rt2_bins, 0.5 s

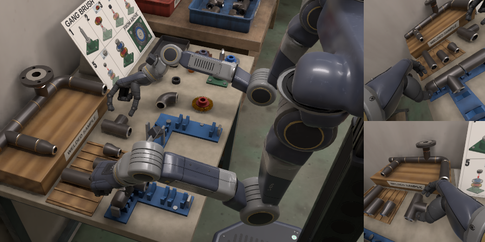R 599 -49 59, 2 69 -72, 100 -3 0, 54, tips 15 12 125, 24 81 125, 6 81 126, -10 40 67, -21 39 59. L 469 253 87, -1 -12 -99, -100 6 0, 50, tips 15 -14 124, 23 -79 125, 6 -79 125, -10 -41 66, -22 -40 59. Base. Camera 145 749 880, 21 -69 -69, -95 -32 2

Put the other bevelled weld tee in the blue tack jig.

0 128 128 128 128 128 128 111 128 128 128 128 128 128 128 128 128 128 128 128 128 128 128 152 128 135 135 124 60 123 128 128 128 128 128 128 128 128 128 128 128 128 128 129 129 128 128 128
